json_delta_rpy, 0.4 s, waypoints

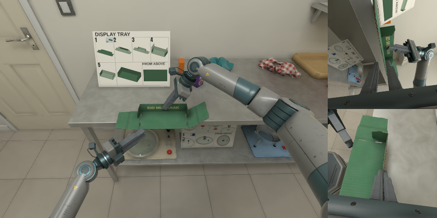R 691 -8 895, -1 50 -87, 100 1 0, 1. L 557 99 856, 68 -73 -1, 1 0 100, 20. Base. Head 0 46. Camera 135 0 1452, 69 0 -72, 0 -100 0

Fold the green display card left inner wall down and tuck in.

{"right": {"position": {"x": 0.2, "y": 0.0, "z": -0.2}, "rotation": {"roll": 0.0, "pitch": 0.0, "yaw": 0.1}, "grip": 0.00}, "left": {"position": {"x": 5.3, "y": 78.1, "z": -26.4}, "rotation": {"roll": 0.0, "pitch": 0.1, "yaw": 0.0}, "grip": 0.20}, "base": {"forward": 0.0, "left": -0.1, "turn_left": 0.0}}
